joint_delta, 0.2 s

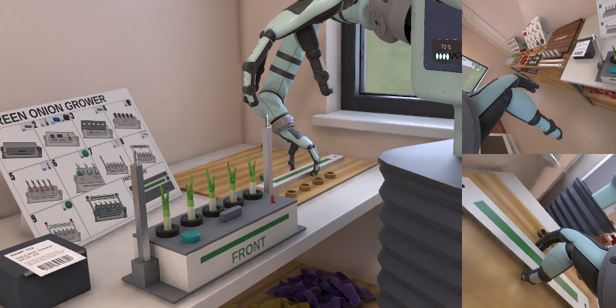R joints -19 101 -47 91 -57 68 0, 71 -540 21, 0 0 -100, -45 89 0, 55, tips 13 6 104, 20 73 105, 5 73 106. L joints 71 48 -43 119 103 -131 119, 457 115 334, 0 0 -100, -100 0 0, 81, tips 13 10 103, 18 -89 104, 3 -90 105. Torso joints 357. Base. Camera 753 667 421, -36 -90 -25, -92 38 -5

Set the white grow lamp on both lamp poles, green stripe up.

R500500500500500500500488t500506500i500492500m500491500 B500500500
